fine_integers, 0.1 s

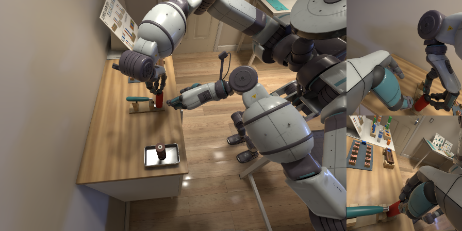R 787 -103 1014, 0 0 -100, -70 -71 0, 12, tips 22 44 152, 32 68 152, 9 84 156. L 728 23 1077, 35 -68 -65, -89 -46 0, 36, tips 21 -19 153, 21 -97 155, 9 -54 93. Base. Camera 856 422 1556, -15 -55 -82, -96 29 -2
78714,-10340,101441,-29065,11867,-26,1175,2227,4369,15171,3216,6768,15150,949,8399,15610,72805,2269,107747,21441,-13073,9956,3603,2127,-1905,15297,2117,-9672,15468,863,-5423,9269,0,0,0

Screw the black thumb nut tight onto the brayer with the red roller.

78712,-10358,101565,-29063,11861,-26,2517,2127,3369,15171,3316,7868,15250,949,8899,15510,72771,2261,107727,21439,-13074,9958,3635,2122,-1915,15297,2056,-9603,15467,863,-5413,9202,-23,-5,-4
